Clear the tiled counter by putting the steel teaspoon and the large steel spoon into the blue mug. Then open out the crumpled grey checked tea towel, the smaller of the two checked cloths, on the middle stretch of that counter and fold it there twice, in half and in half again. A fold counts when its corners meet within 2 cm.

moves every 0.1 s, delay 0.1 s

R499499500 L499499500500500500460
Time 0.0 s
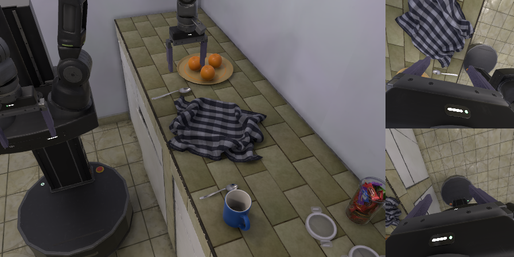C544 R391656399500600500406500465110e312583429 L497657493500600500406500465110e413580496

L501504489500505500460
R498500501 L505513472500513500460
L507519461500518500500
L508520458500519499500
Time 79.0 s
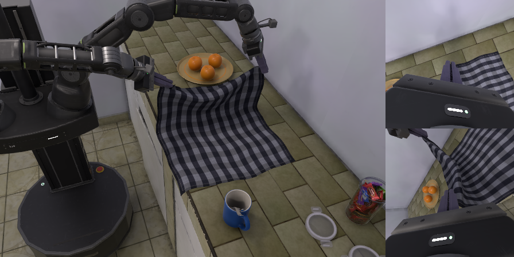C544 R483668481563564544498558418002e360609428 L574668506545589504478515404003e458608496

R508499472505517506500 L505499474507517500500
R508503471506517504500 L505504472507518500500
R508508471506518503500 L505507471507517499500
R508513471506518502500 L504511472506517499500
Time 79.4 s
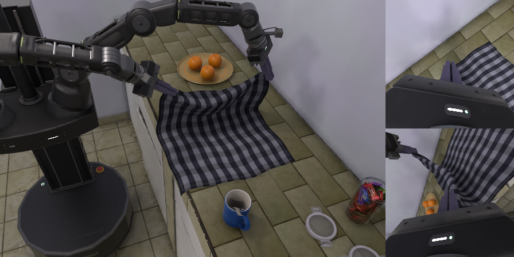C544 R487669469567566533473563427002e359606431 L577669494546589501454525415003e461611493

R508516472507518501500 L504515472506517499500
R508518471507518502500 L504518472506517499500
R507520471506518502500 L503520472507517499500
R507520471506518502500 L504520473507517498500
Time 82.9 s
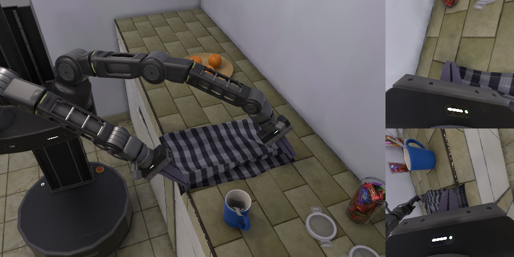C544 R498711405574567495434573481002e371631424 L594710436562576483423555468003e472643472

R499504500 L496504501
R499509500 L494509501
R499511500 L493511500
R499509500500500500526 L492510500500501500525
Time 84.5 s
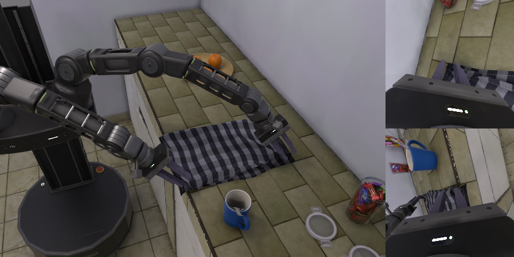C544 R498707405574567495434572481028e371629424 L592707435562576482423555469028e470636473

R499480501 L498479500
R499491501 L498491500
R499497500
L499498501
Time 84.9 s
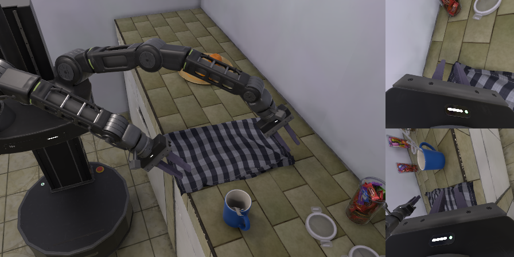C544 R498698405574567495434572481028e369625426 L592698435562576482423555469028e469632473

hold
hold
hold
hold
R489497502495495499518 L489498503498493504540
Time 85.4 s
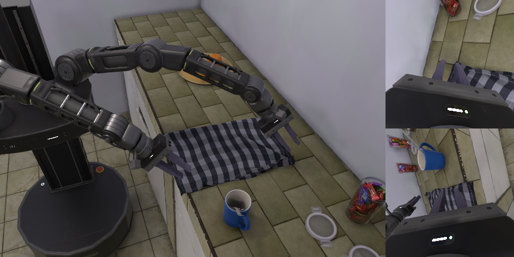C544 R498698405574567495434572481028e369625426 L592698436562576482423555469028e469632473

R479495504489490499500 L481498505495487508540
R475493505487488499500 L477497506494485509540
R476494505486488499500 L478499507494484509540
R477495505486488499500 L478499506494484509540
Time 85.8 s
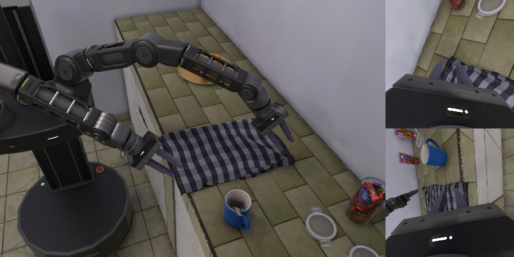C544 R490697406576565496439569460033e364617423 L585698437556582488425544451042e467627472

R477495505487488499500 L478499506494485510540
R477495506487488499500 L478499506493485510540
R478495507487488499500 L478499506493485509536
R478496507487488499500 L478499506494485509500
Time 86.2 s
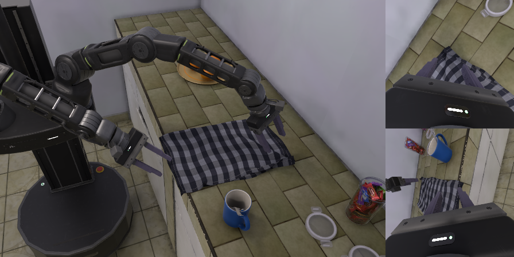C544 R481695409578563496450559437046e356609420 L576698440546588491434528430078e465622472

R479497507487488499500 L478499505494485510500
R482498506487488499500 L478500505494485510500
R486498506487488498500 L478500505494485509500
R487498507486489497500 L478500506495485509500
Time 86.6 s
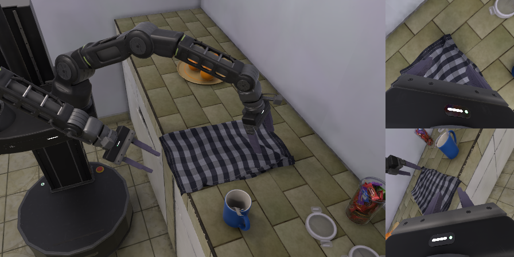C544 R473694411579561498464545418046e349604418 L567699442535593492449512415100e463619473

R487498507486489497500 L476500507497484509500
R488499507487489498500 L475500507498483508500
R488499506487489497500 L474501506499483508500
R488500507486488497500 L474502507499483508500
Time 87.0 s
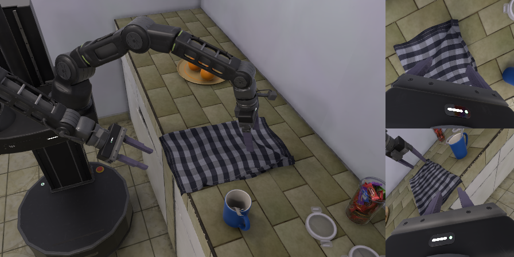C544 R468693414582557500481527406046e346601418 L557699445525597495472503404100e461615473

R489500508486488497500 L475502507499484508500
R489500508487489497500e499495507 L474502507500483508500
R489500508487489498500 L474502506500483508500
R489500507486489498500 L475503506499483508500
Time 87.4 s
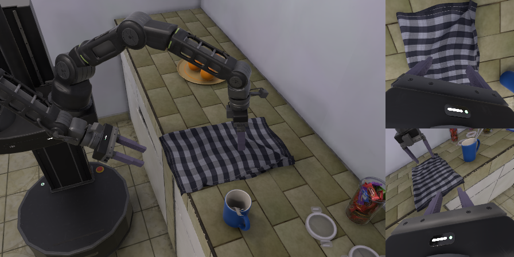C544 R463694418584554504501505400046e344598421 L545701448512599500501500400100e458610473

R489500507486489497500 L476505506499484508500
R489501509487489497500 L478510505499486507500
R489500509487489497500 L481517504499488506500
R489500507487489497500 L489528503500493504500
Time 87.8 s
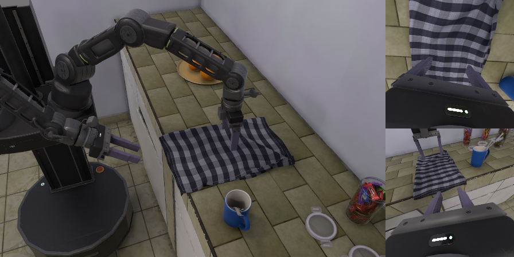C544 R459694421586551507516486402046e344597423 L536705449503600500521499402100e457609473

R490500507488490498500 L495536502
R494500505492494499500 L497529501
R497500503497497499500 L498515501
L499507501
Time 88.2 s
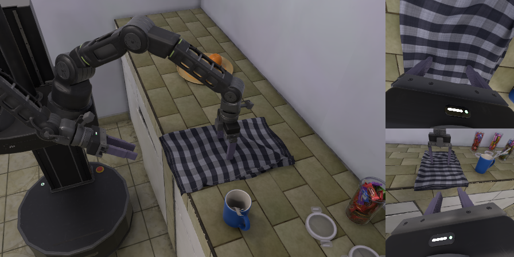C544 R456695423586550510527471408046e343595425 L534718450500600500525500403100e460614472

L499506500
L499504500
hold
R499499500
hold
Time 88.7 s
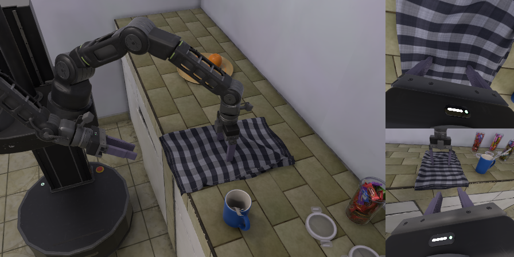C544 R456695423586550510527472408046e343596424 L534720450500600500525500403100e461615471

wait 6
R499500502499499499500 L499502501500501500500
R497501507496495497500 L501502507500508500500
R494503512492489495500 L503502514500515500500
R493504515490487494500 L503502518500518500500
